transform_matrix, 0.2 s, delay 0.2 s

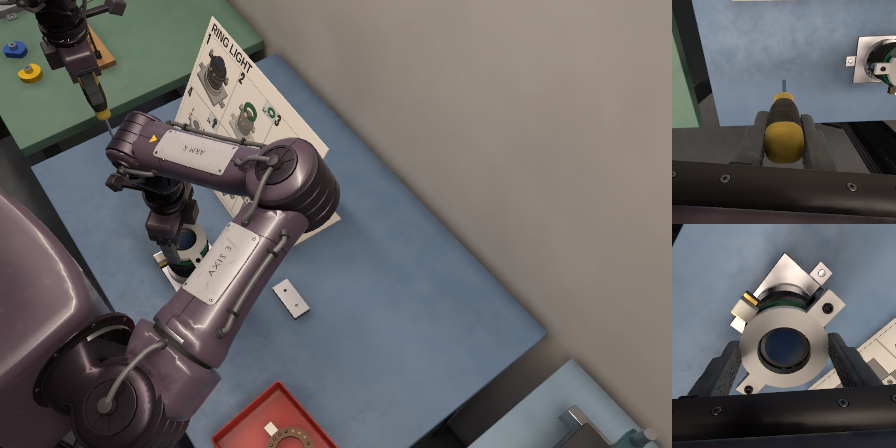R 334 78 995, 0 0 -100, 85 53 0, 80. L 383 310 1181, 0 0 -100, -35 -94 0, 28. Base. Camera 73 -474 1937, 43 32 -85, 64 -77 4
right matrix: -0.528 0.849 -0.002 0.334 0.849 0.528 0.002 0.078 0.003 -0.001 -1.000 0.995; gripper: 0.080
left matrix: 0.935 -0.354 0.000 0.383 -0.354 -0.935 -0.002 0.310 0.001 0.002 -1.000 1.181; gripper: 0.028
base: 0.000 0.000 0.000

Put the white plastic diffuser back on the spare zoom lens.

right matrix: -0.524 0.851 0.000 0.335 0.851 0.524 -0.003 0.078 -0.003 -0.002 -1.000 0.990; gripper: 0.076
left matrix: 0.935 -0.354 0.000 0.384 -0.354 -0.935 -0.003 0.310 0.001 0.002 -1.000 1.181; gripper: 0.000
